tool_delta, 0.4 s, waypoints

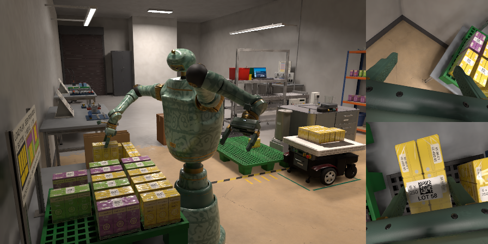R -529 553 1773, -33 93 -15, -38 1 92, 75. L 207 323 1032, -51 66 -55, -73 0 68, 110. Base. Camera 838, 0 22 98, 100 0 0

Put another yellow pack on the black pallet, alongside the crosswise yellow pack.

R460542516499499501488 L499499500500500500500 B500500500
